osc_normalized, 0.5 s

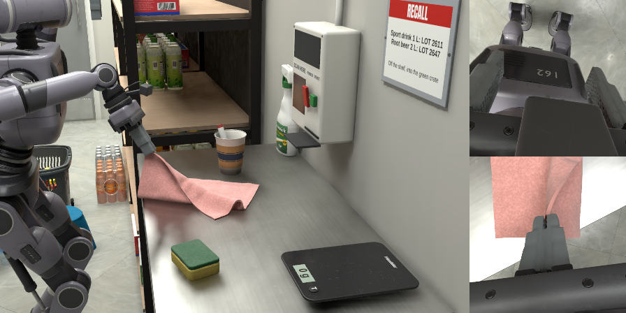R 394 -502 123, 47 -17 -87, -33 -95 1, 2. L 279 -23 415, 0 0 -100, 0 -100 0, 94. Camera 346 -1802 562, 19 92 -34, 98 -21 -1

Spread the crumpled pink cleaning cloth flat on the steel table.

[-0.016, -0.038, 0.185, 0.006, -0.002, -0.053, 1.00, 0.000, 0.000, 0.000, 0.000, 0.000, 0.000, -1.00]
